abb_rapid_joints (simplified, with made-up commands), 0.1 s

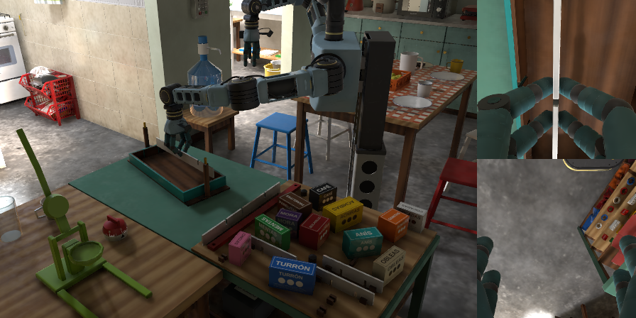R joints -14 128 30 118 -52 83 131, 385 -261 305, 0 0 -100, 0 100 0, 112, tips 19 -66 131, 19 66 131, -19 66 131, -19 -66 131. L joints 84 28 -96 58 -89 82 80, 593 214 77, -3 1 -100, 65 76 -1, 0, tips 19 7 130, 19 -8 131, -19 -8 131, -19 7 130. Torso joints 729. Base. Camera 122 1623 779, 16 -88 -45, -99 -16 -2
T_ROB_R: MoveAbsJ [-13.6,128.4,30.2,118.3,-51.6,82.6,130.7], v10, fine, tool0;
T_ROB_R: g_MoveTo 111.7;
T_ROB_R: Set_thumb [18.6,-65.9,131.2];
T_ROB_R: Set_index [18.6,65.7,131.2];
T_ROB_R: Set_middle [-18.6,65.7,131.2];
T_ROB_R: Set_ring [-18.6,-65.7,131.2];
T_ROB_L: MoveAbsJ [84.4,27.6,-95.5,57.5,-89.4,82.4,79.7], v10, fine, tool0;
T_ROB_L: g_MoveTo 0.0;
T_ROB_L: Set_thumb [18.6,6.9,130.2];
T_ROB_L: Set_index [18.6,-7.7,130.7];
T_ROB_L: Set_middle [-18.6,-8.0,130.6];
T_ROB_L: Set_ring [-18.6,6.6,130.5];
Set_torso [728.7];
Set_base [0.0,0.0,0.0];

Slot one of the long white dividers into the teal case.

T_ROB_R: MoveAbsJ [-13.7,128.4,30.2,118.2,-51.6,82.6,130.6], v10, fine, tool0;
T_ROB_L: MoveAbsJ [84.3,27.2,-95.6,57.2,-89.6,82.4,79.5], v20, fine, tool0;
T_ROB_L: Set_thumb [18.6,-12.5,119.7];
T_ROB_L: Set_index [18.6,22.8,110.5];
T_ROB_L: Set_middle [-18.6,22.8,110.1];
T_ROB_L: Set_ring [-18.6,-22.1,110.6];
Set_base [0.1,-0.1,0.0];
